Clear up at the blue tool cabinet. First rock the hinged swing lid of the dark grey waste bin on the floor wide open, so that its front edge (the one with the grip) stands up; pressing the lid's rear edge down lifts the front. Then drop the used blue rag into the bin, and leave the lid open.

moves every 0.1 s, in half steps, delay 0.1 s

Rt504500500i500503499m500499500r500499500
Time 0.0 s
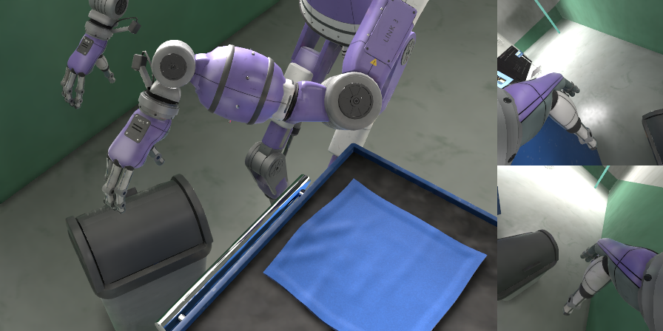C548 R412748542500600500437500423096t515488623i521606624m504606625r487607622e465660611 L455701428500600500563500577096t515512623i521394624m504394625r487393622e545670442

Rt518509501i500505498m500486501r500491501
Rt517518502m500485501r499485503
Rt514533503m499487502r496485502
Rt508534500m499485499r496485501
Rt506537495m500485499r498485500
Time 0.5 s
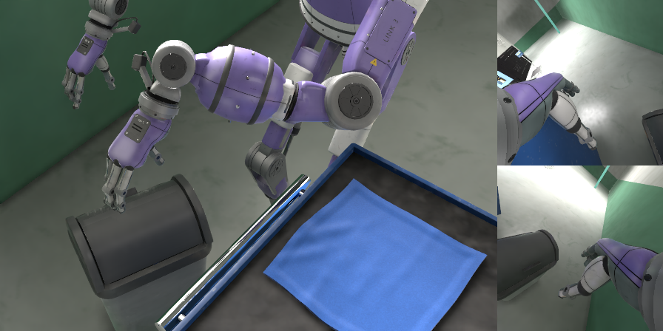C548 R412748542500600500437500423067t534518626i521610622m503589627r484589624e465660611 L455701428500600500563500577096t515512623i521394624m504394625r487393622e545670442

Rt505536490m501485498r501485499
Rt503534486m501486497r502486498
Rt501531481m501486496r502486497
Rt499528479m501487495r502486497
Rt497520480m500487494r502487496
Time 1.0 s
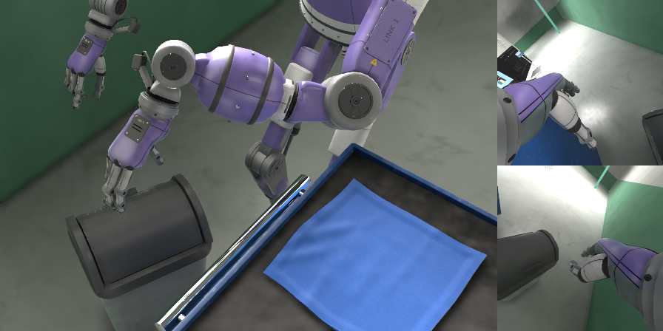C548 R412748542500600500437500423009t539565608i521610622m504567622r486568622e465660611 L455701428500600500563500577096t515512623i521394624m504394625r487393622e545670442

Rt497512485m500488494r502487495
Rm500488493r502487494
Rt502502496m501489493r501488494 Lr500501500
Rt506501497m500489492r501488493 L498488490501498496500t500494501i500506501m500506500r500506500
Rt503500498m500490491r501489492 L494470473501496487500t500489501i500511501m500512500r500512500
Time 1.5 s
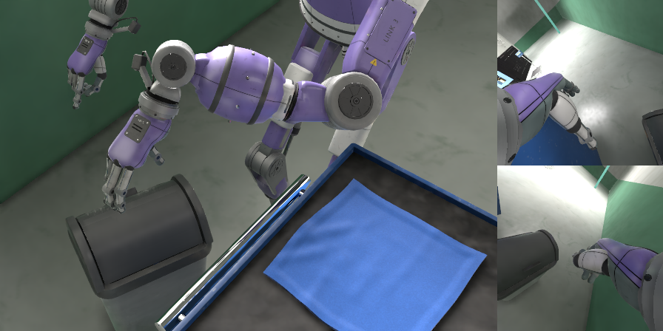C548 R412748542500600500437500423000t540581590i521610622m505546611r488546612e465660611 L455700427501600500563499578096t515511623i521396625m504395625r487395622e544669442

Rt504500498m500491491r502490492 L491450455503494479500t500488501i500512501m500512500r500512500
Rt503500498m500491490r502490491 L496436441504490472500t500487500i500512500m500512500r500512500
Rt503501498m501492490r501491491 L509430432504490472500t500488500i500511500m500512500r500512500
Rt503501497m500493490r501492490 L524426427502492475500t500488500i500511500m500512500r500512500
Rt503500499m500494490r501492490 L541432429502494483500t500495500i500501500m500501500r500506500
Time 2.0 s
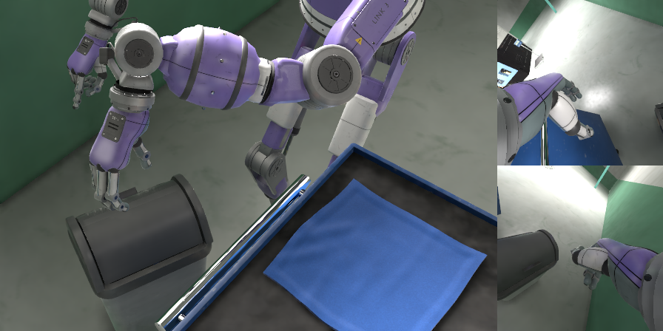C548 R412748542500600500437500423000t544583586i521610622m505533597r491532600e465660611 L456686413521598504556484582064t515493624i521414626m504413625r488413622e533655439

Rt499499502m500495491r501493490 L558434433502494489500t501484499i500507500m500503500r500504500e524456462
Rt498499502m500498492r501496491 L574442437t500497500i500504500m500504500r500502500e554464448
Rt497499502m500500494 L580454446498500500500t500491499i500507499e570480449
Rt497499501m500501495r500500495 L589464450497502505500t501481496i500514498m500510499
Rm500501495r500500495 L593472458499502506500t500504500i500499500m500501500r500501500
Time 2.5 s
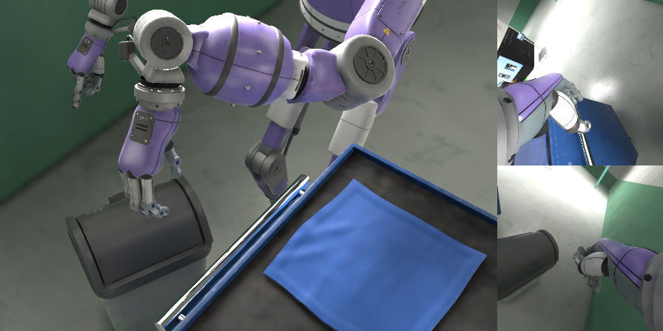C548 R412748542500600500437500423000t543582588i521610622m505529583r492524586e465660611 L477669395526596504553482583039t516477623i521425625m504422625r488419622e546645426

Rt497500501m500501496r500500495 L597474459500502508500
Rm500502496r500501496 L598478463498504511500t499514502
Rm500502496r500501496 L602482464496504511500
Rm500502496r500501496 L600490464496504511500
Rm500502496r500501496 L602494464499504513500e612506496
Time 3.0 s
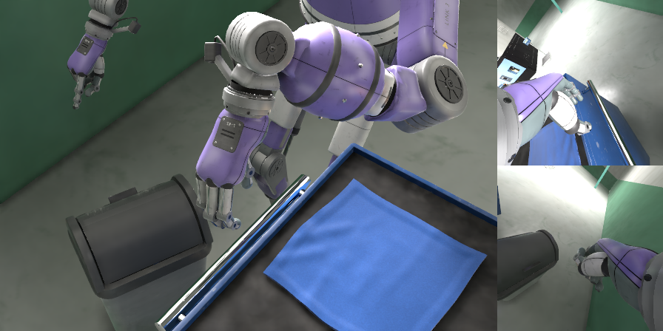C548 R412748542500600500437500423000t540582589i521610622m505531576r492525578e465660611 L503664385516599501557490581050t515486624i521421625m504421625r488420622e573649421

Rm500502496r500501496 L602496464499504513500
Rm500502496r500502496 L606498463498502511500
Rm500502496r500502496 L607502465500502508500
Rm500503497r499502497 L602510462499500506500
Rm500503497r499502497 L599520458
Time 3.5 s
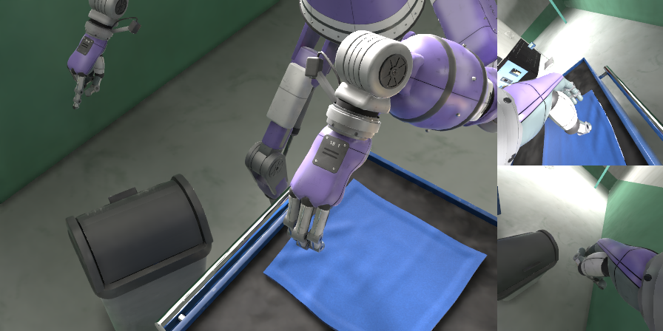C548 R412748542500600500437500423000t540582589i521610622m505535570r492528572e465660611 L528664376507600499560496580050t515486624i521420625m504421625r488420622e597649423

Rm500503497r499502497 L587530459500500502500e566496526
Rr500502496 L574532464501500506500
Rr500502497 L556530477502500508500
Rr500502497 L542522486500502508500
Rr500503497 L525512494499502506500
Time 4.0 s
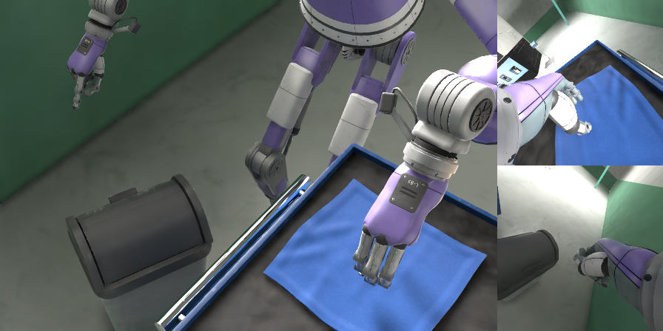C548 R412748542500600500437500423000t540582589i521610622m505538567r491531567e465660611 L548672367501600500561499580050t515486624i521420625m504421625r488420622e617647431

Rr500503497
Rr500503497 L502502500
Rr499502497
hold
Rr500501499
hold
L500506500
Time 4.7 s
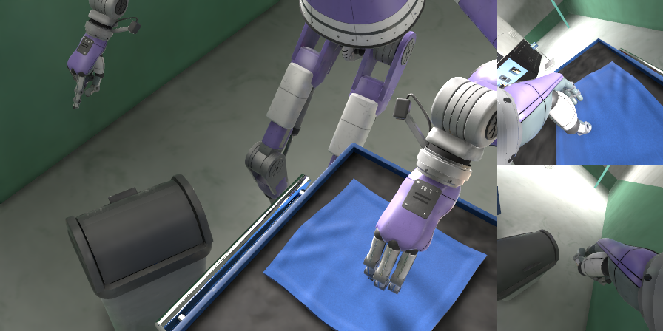C548 R412748542500600500437500423000t540582589i521610622m505538567r490536561e465660611 L549672367500600500561500579050t515486624i521420625m504421625r488420622e619646431

L500512500
L500514500
L500512500
L500512500
L502512500
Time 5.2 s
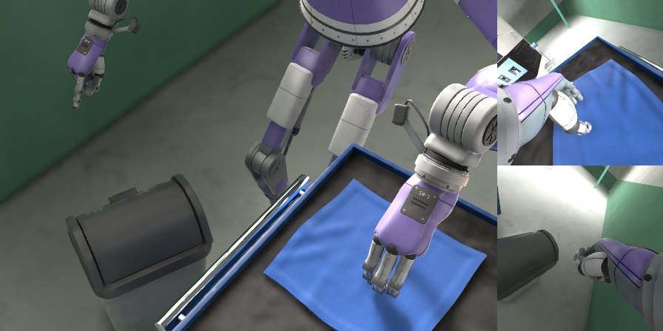C548 R412748542500600500437500423000t540582589i521610622m505538567r491536561e465660611 L549676367500600500561500579050t515486624i521420625m504421625r488420622e619647432

L500512500
L500512500
L500514500
L500500500
hold
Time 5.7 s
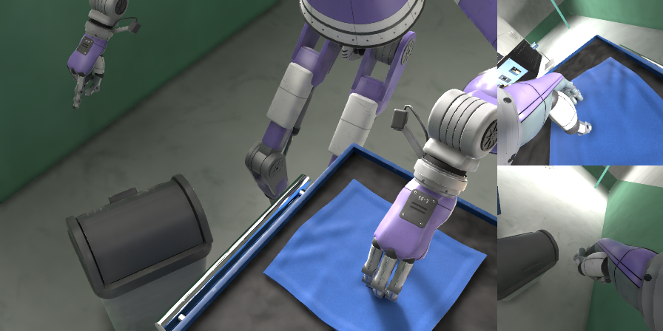C548 R412748542500600500437500423000t540582589i521610622m505538567r491536561e465660611 L549677367500600499561501579050t515486624i521421625m504421625r488420622e620648433

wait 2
Lm500499500
hold
Lt500497500i500503500m500503500r500503500
L500502500t500495500i500505500m500505500r500505500
L500504500t500495500r500505500
Lt500495500i500505500m500505500r500505500
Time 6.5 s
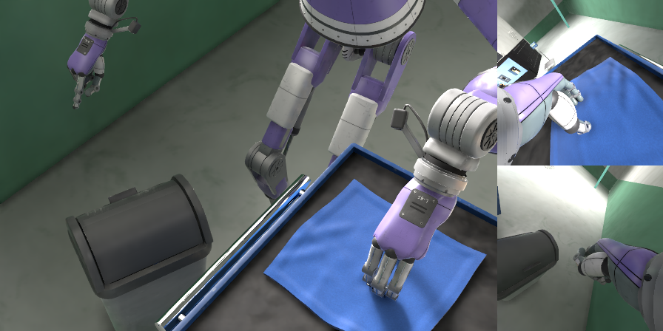C548 R412748542500600500437500423000t540582589i521610622m505538567r491536561e465660611 L549677367500600500561500579043t515483625i521424625m504424625r488424622e620648432

Lt500496500i500505500m500505500r500505500
Lt500496500i500505500m500505500r500505500
Lt500495500i500505500m500505500r500505500
Lt500495500i500505500m500505500r500505500
Lt500495500i500505500m500505500r500505500
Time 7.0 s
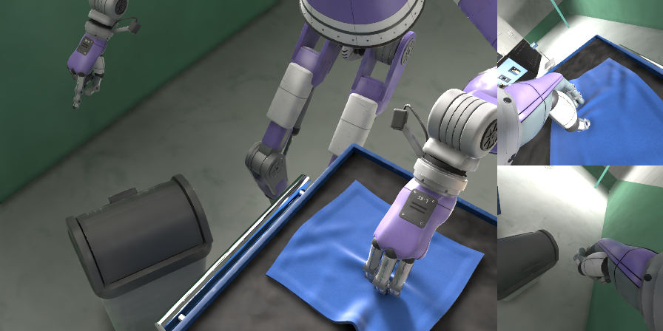C548 R412748542500600500437500423000t540582589i521610622m505538567r491536561e465660611 L549677367500600500561500579033t515478625i521430625m504431625r488431622e620648432

Lt500495500i500505500m500505500r500505500
Lt500494500i500506500m500505500r500505500
Lt500494500i500506500m500505500r500505500
Lt500494500i500506500m500505500r500505500
Lt500494499i500506499m500505500r500505500
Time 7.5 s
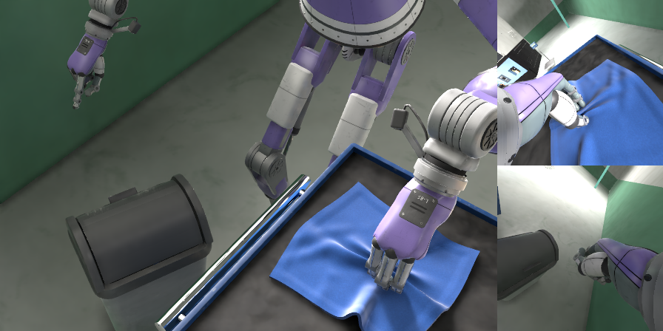C548 R412748542500600500437500423000t540582589i521610622m505538567r491536561e465660611 L549677367500600500561500579018t515471625i521438626m504438625r488439622e620648432

Lt500494499i500506499m500505500r500505500
Lt500494500i500506500m500505500r500505500
Lt500495500m500505500r500505500
Lt500494500i500505500m500505500r500506500
Lt500491499i500507499m500505500r500506500
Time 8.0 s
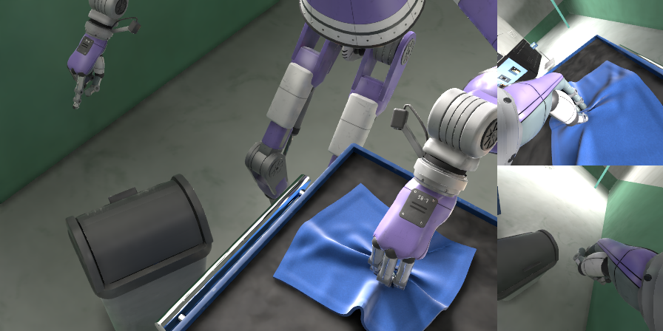C548 R412748542500600500437500423000t540582589i521610622m505538567r491536561e465660611 L549677367500600500561500579008t515467625i521444626m504445626r488446622e620648432

Lt500496499i500507499m500506500r500506500
Li500508498m500507499
Lt500492498i500504499m500502499
L500504500t501478494i499510496m500504497
L499490502t503465487i498516493m501507495
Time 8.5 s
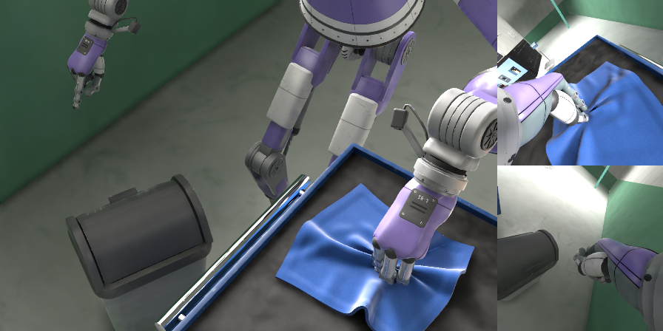C548 R412748542500600500437500423000t540582589i521610622m505538567r491536561e465660611 L549677367500600500561500579004t515468626i521448626m504449626r488453622e620648432

L496472501t504458480i497522489m501511494
L494442499
L490418502t504460480i497523489m501513494
L483402508
L475398514i497524489
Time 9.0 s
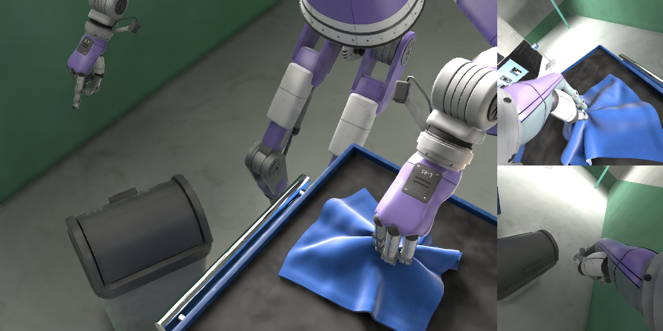C548 R412748542500600500437500423000t540582589i521610622m505538567r491536561e465660611 L548663367500600500561500579001t516464626i522448626m503449626r488453622e617645430

L464396521500502502500t504459479m502512493
L455404529500504502500
L446414540501508504500i497524488
R503500495500502500500 L438424550501510506500
R513502476500508500500 L434442561503516505500
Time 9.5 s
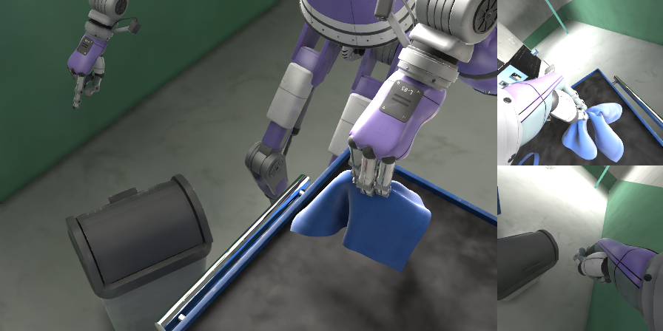C548 R412748542500600500436500423000t540582589i521610622m505538567r491536561e465660611 L536637375498600500564501577000t516464626i522448626m503450626r488453622e604639422

R526502455502516501500 L433456571503520505500e466476485
R536502436505524503500 L433476575503522505500i496524488e475482491
R544500424505530503500 L432490578503524505500
R547500421505532503500 L431502580503528505500e468502495
R550504425503532505500 L429512581503530505500e472500494
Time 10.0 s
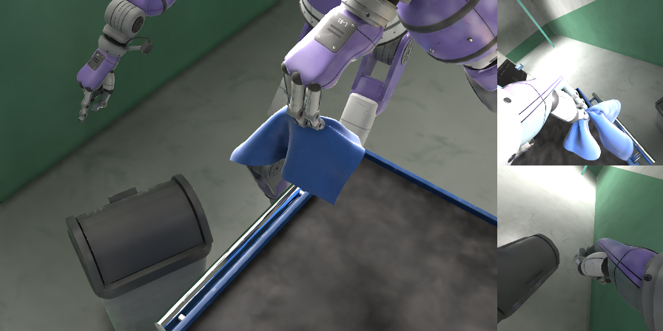C548 R421749527499600503422501437000t540582589i521610622m505538567r491536561e479678603 L518630395494600503578503563000t517464626i522448626m503450626r488453622e592635418

R550506426503532505500 L432522578505528503500e466506496
R554508424505532505500 L432532578504530499500
R553506420505530505500e561544403 L430536576504530499500m502511494
R554508424505528505500e535528420 L431538574503530497500
R557510427505530505500e507518433 L429538574503530495500
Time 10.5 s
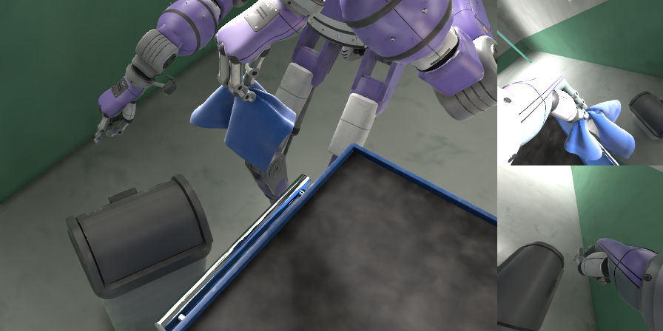C548 R436751505496600508406499465000t540582589i521610622m505538567r491536561e499697575 L497638418496600508593501537000t518463626i522447626m504451625r488453622e578638417

R559510429503532505500e491514436 L423542576501530494500
R556512431503530505500e484510434 L424546571501530494500
R559514429505530505500e482508424 L424548571499530494500
R560512430505530503500e480502416 L426550571496528491500
R560512432504530501500e487498411 L426550569495528489500
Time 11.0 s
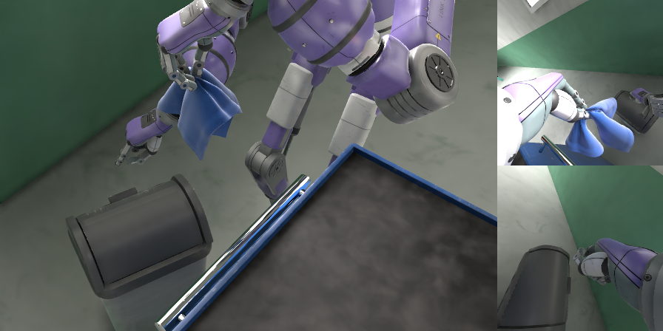C548 R452754486495599513400496493000t540582589i521610622m505538567r491536561e496700556 L478650438506600507599494511000t519463626i522447626m504452625r488453622e558643421

R560514430504532499500e508494402 L426550571495530489500
R559514435501532498500e518488401 L429548564493528489500
R557512437501528498500e509482409 L425546559489526488500
R551514445500526498500e501478418 L417548559487526487500
R536512461499522496500e496480437 L418550554484524485500
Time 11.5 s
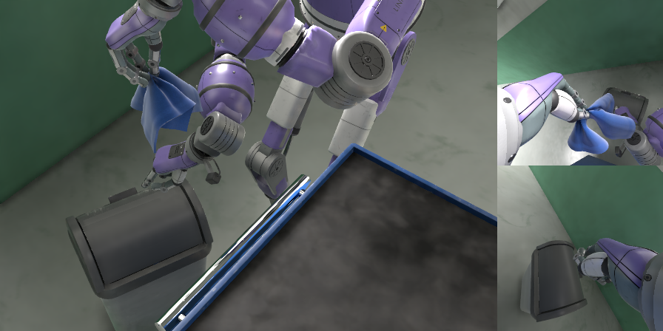C548 R466757470499599516402496518000t540582589i521610622m505538567r491536561e497697535 L460662453517598498598482488000t519463626i522448626m504452624r488453622e541643429

R525506474499514496500e494484458 L424546551483522488500
R513502487500506498500e497492480 L435538546485520489500e434468551
Re499498494 L447530537489516490500e448458541
R500500500 L463520525493510496500e464466531
L475514516495508497500e478478522
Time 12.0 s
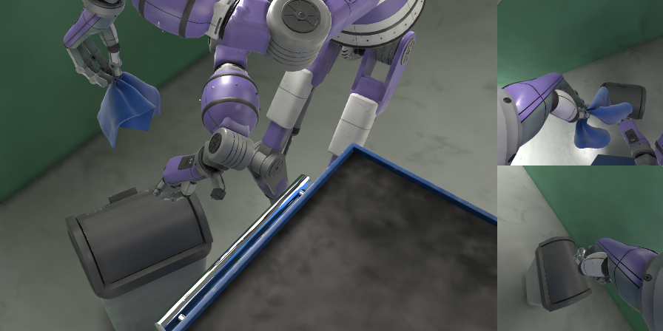C548 R470758465501599515404497527000t540582589i521610622m505538567r491536561e497694525 L443673465527594482591468474000t520463626i522448626m504453624r488453622e521636443

L487506507
L497504503
L498498500499500502500
hold
hold
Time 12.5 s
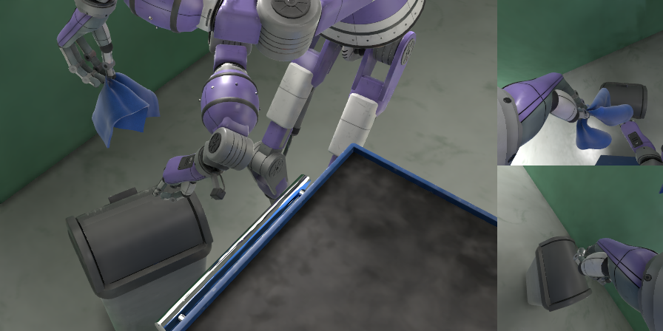C548 R470758465502599515404497527000t540582589i521610622m505538567r491536561e496694525 L440674466527594479590468472000t520463626i522448626m504453624r488453622e517633446

hold
hold
hold
hold
hold
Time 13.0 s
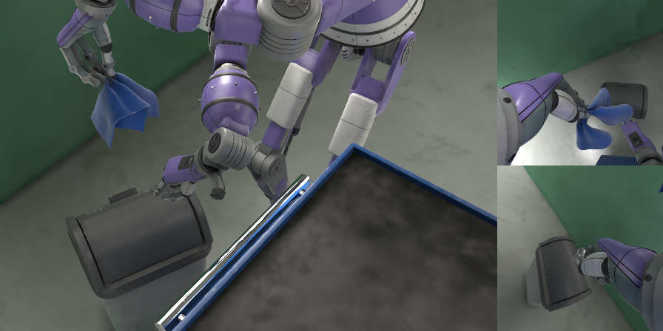C548 R470758465502599515404497527000t540582589i521610622m505538567r491536561e496694525 L440674466527594479590468472000t520463626i522448626m504453624r488453622e518633446

hold
hold
hold
R502502500 L500502500
R504512499e514512497 L499512502501500498500e495524505
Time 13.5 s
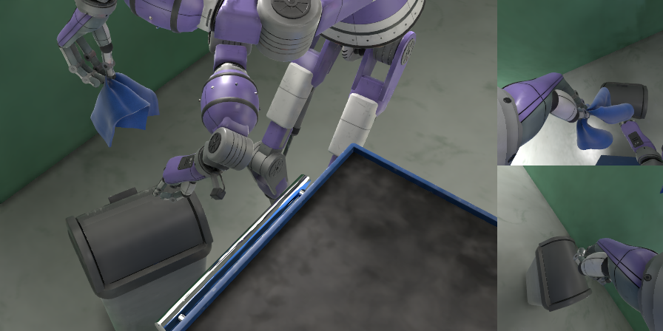C548 R470758465502599515404497527000t540582589i521610622m505538567r491536561e496694525 L440674466527594479590468472000t520463626i522448626m504453624r488453622e518633446

R504528501e524530498 L499528502e491552506
R503542503501500498500e527544500 L500542500e493568504
R502550500e524546496 L500548500e495572503
R502550500e521544495 L500550500e495570503
R500544500e516542498 L500544500e495562503
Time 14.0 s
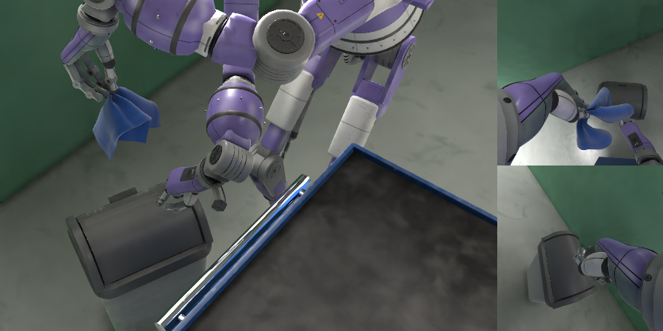C548 R471769466503599516404499527000t540582589i521610622m505538567r491536561e502702525 L440684467528594480590467472000t520463626i522448626m504453624r488453622e516646447

R500538500e514540499 L498538500e494552501
R500538498e512540499 L500538500e496552501
R498538499e512540499 L500536500e496552501
R498538499e512540497 L500540500e497554503
R500536500e514540499 L500538500e497552503
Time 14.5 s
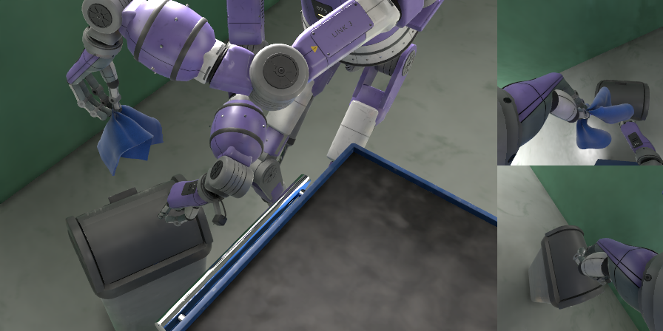C548 R471779466503599516404498527000t540582589i521610622m505538567r491536561e506713524 L440695467528594480590467472000t520463626i522448626m504453624r488453622e515662448

R500538498499500502500e514538497 L500538500e497552503
R500540498e516536496 L500538500e495552505
R498534499e518536496 L500534500e495550505
R498522499e520534497 L500522500498500500500e493544506
Re518518496 Le495526505
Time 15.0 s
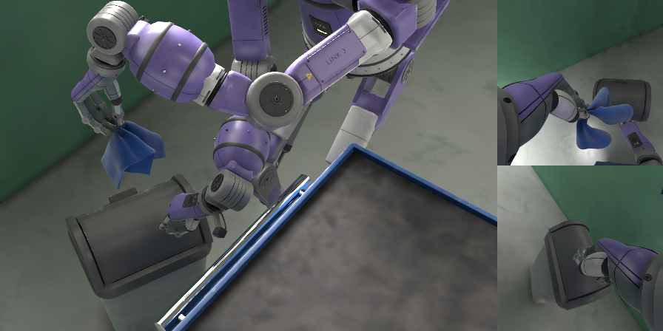C548 R471789465502599516404498527000t540582589i521610622m505538567r491536561e511724523 L440705467528594479590467472000t520463626i522448626m504453624r488453622e513678449

R500500498 L500498500
hold
hold
hold
hold
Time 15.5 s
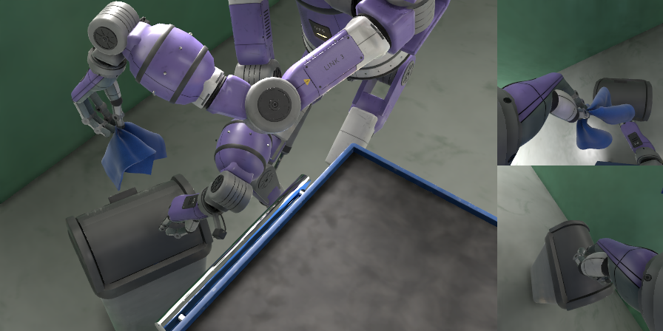C548 R471789465502599515404498527000t540582589i521610622m505538567r491536561e512725523 L440704467527594479590467472000t520463626i522448626m504453624r488453622e513679449

hold
hold
hold
Re477504506
Re451508511
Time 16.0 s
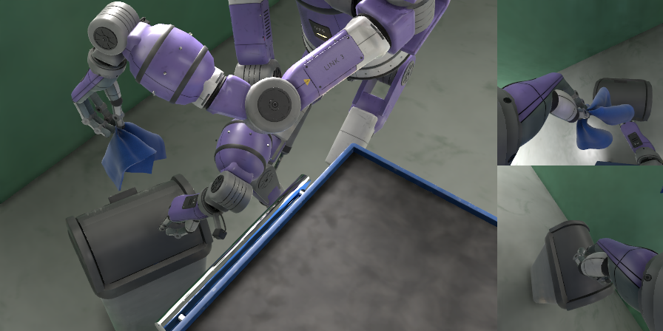C548 R471789465502599515404498527000t540582589i521610622m505538567r491536561e510725523 L440704467527594479590467472000t520463626i522448626m504453624r488453622e513679449

Re441508510
Re440506506
Re439502502
Re438496500
R500502500e441492495
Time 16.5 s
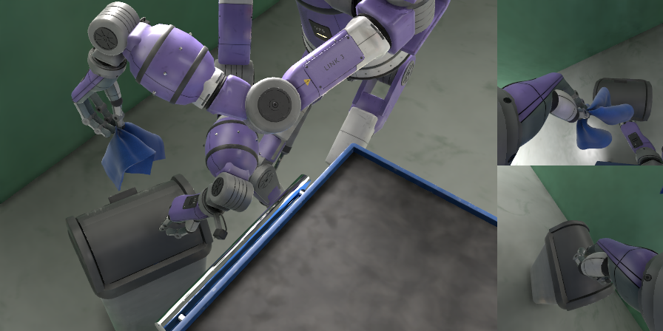C548 R471789465501599515404497527000t540582589i521610622m505538567r491536561e497726525 L440705467527594479590467472000t520463626i522448626m504453624r488453622e513679449

R497522505e460494495
R495548512e474496496
R492560516e487498497
R490560519e498498499
R491554523
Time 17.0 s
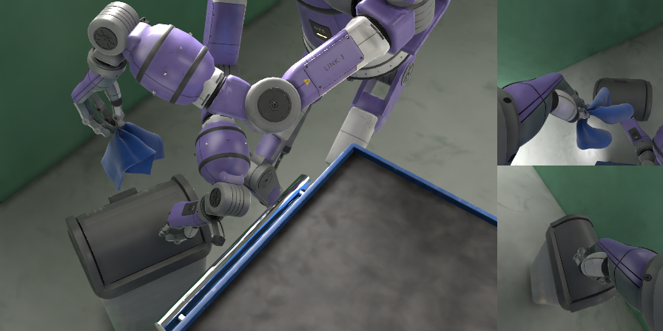C548 R469799468502599516404497527000t540582589i521610622m505538567r491536561e488725524 L440705467527594479590467472000t520463626i522448626m504453624r488453622e513679449

R489546523
R487540522
R487538522
R489534523
R488532526i500501500
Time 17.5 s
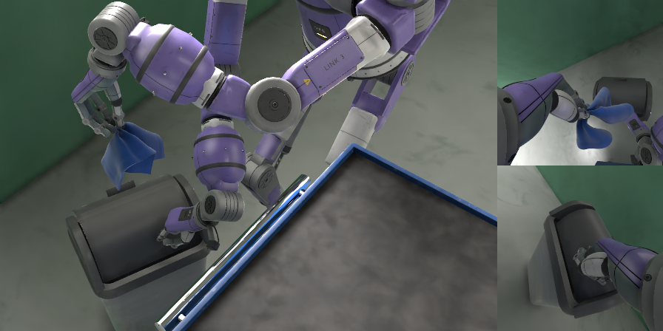C548 R466812474502599516404498527000t540582589i522610623m505538567r491536561e488725524 L440705467527594479590467472000t520463626i522448626m504453624r488453622e513679449

R486532528
R485530530
R485524530
R485518530i499502499
R488512526
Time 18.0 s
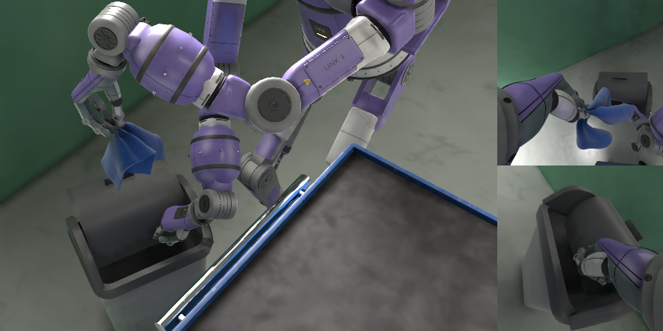C548 R462819481502599515404498527000t540582589i522610623m505538567r491536561e488726527 L440705467527594479590467472000t520463626i522448626m504453624r488453622e513679449

R487508524i498500500
R488504519i498496501
R490504519i498494502
R495502512i498494502
R499500502i499494502
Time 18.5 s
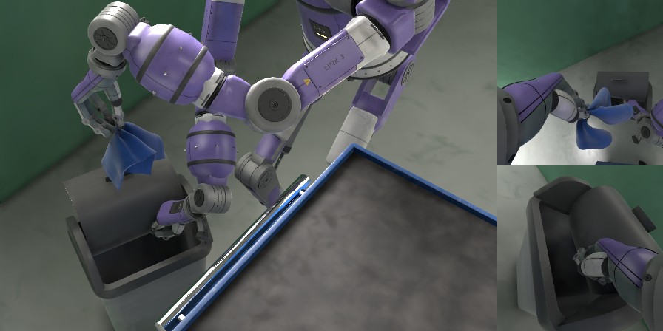C548 R460820487502599515404498527000t540582589i520605624m505538567r491536561e486727532 L440705467527594479590467472000t520463626i522448626m504453624r488453622e513679449

R505490488i501496502
R515478470i502504499r499500501
R521466460i502508497
R521456458i501508497
R519440460e494498493
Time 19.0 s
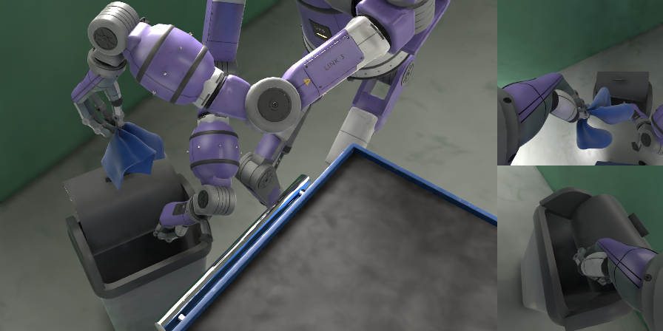C548 R463815481502599515404498527000t540582589i521606624m505538567r490536562e487727530 L440705467528594479590467472000t520463626i522448626m504453624r488453622e513679449

R520428464r501500500e490498500
R521416468e491500504
R519410477500500500500e494500508
R525420502492502502500e496506536
R536438533481502505500e500514570
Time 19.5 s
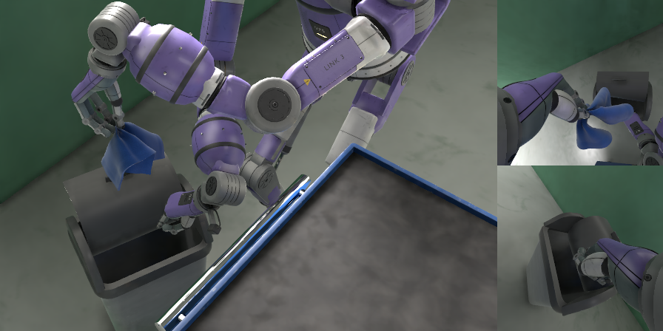C548 R468794472502599514404498527000t540582589i522607624m505538567r491536562e485727531 L440705467527594479590467472000t520463626i522448626m504453624r488453622e513679449

R548460565473502506500
R557472585467502508500
R557476593465502508500
R558476597465502508500
R555478594465502506500
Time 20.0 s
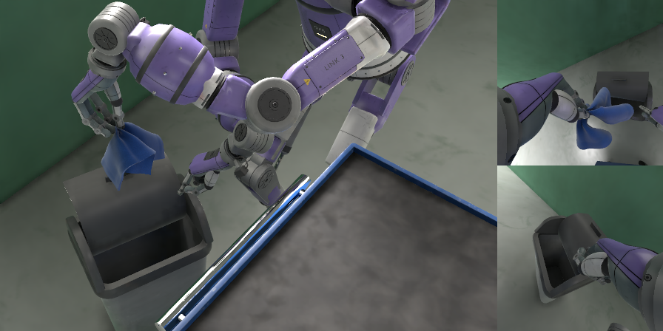C548 R481783491495599486404499529000t540582589i522608624m505538567r491536562e487729559 L440705467528594479590467472000t520463626i522448626m504453624r488453622e513679449

R555478592465502506500
R551480585467502508500e505464600
R545482576471502507500e500464580
R535486560479502505500e500468560
R524492542484500504500
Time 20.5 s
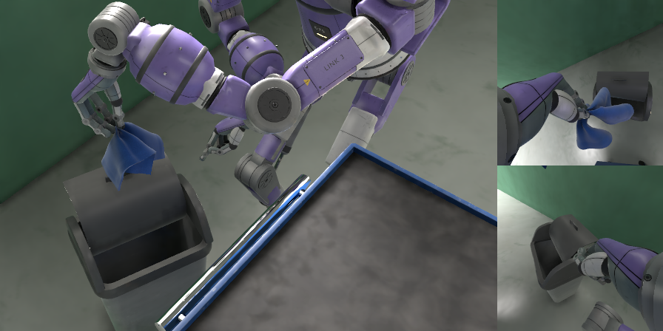C548 R495777513488590457405502531000t540582589i522608623m505538567r491536562e490720590 L440705467527594479590467472000t520463626i522448626m504453624r488453622e513679449

R513498522
hold
R500500500
hold
L498502500
R500500500 L493514512499502504500e501502498
L484532526498506511500e504502493
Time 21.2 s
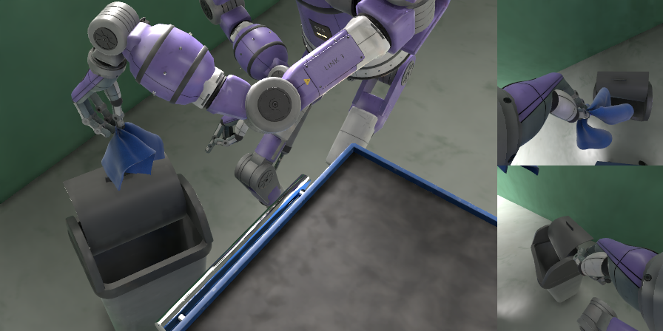C548 R496776515488588454405503530000t540582589i522608623m505538567r491536562e490718592 L440705467528594479590467472000t520463626i522448626m504453624r488453622e513679450

L477552540500504516500e508504490
L473570552505502519500e512508489
L476580557507498523500e514514489
L481584558510496526500e516518488
L488586552513496528500e522522487
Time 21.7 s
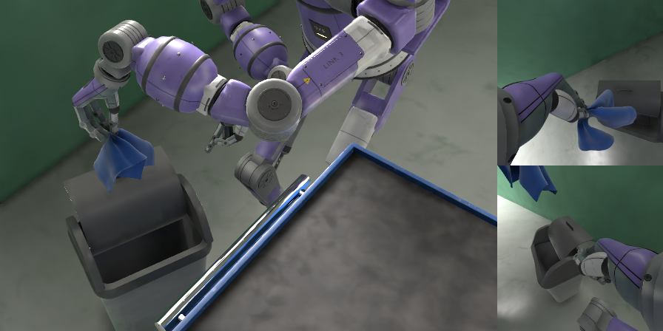C548 R496776515488588454405503530000t540582589i522608623m505538567r491536562e490718592 L433722480511597480594484470000t520463626i522447626m504453624r488453622e516681447

L495592548515496529500e527534492
L506596542516494531500e540562497
L515598536516496533500
L523598519516500531500
L530600505515500529500
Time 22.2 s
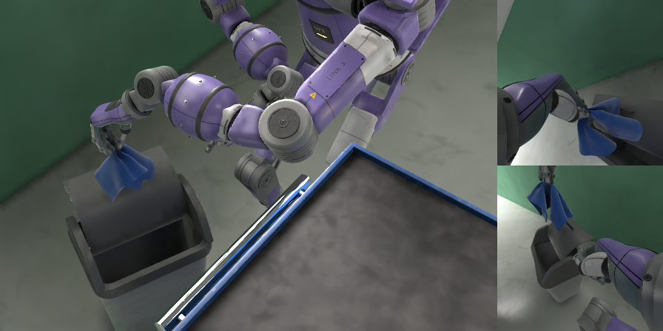C548 R496776515488588454405503530000t540582589i522608623m505538567r491536562e490718592 L432744491487599492596510473000t520462626i522447627m504452625r488453622e524693446

L528598496511500522500
L520590491507502513500
L516586490
L512580491
L510578489
